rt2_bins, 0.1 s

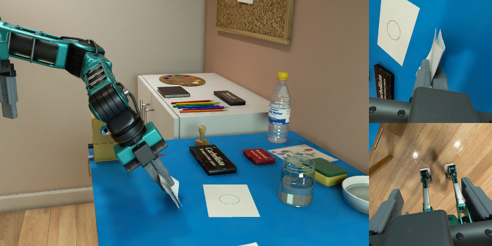R 409 24 227, 0 0 -100, 0 -100 0, 94. L 599 288 53, 37 38 -85, -59 -61 -53, 6. Camera 1008 -353 415, -47 83 -29, 87 50 2

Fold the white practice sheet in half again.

0 128 128 128 128 128 128 0 128 128 125 135 120 128 240
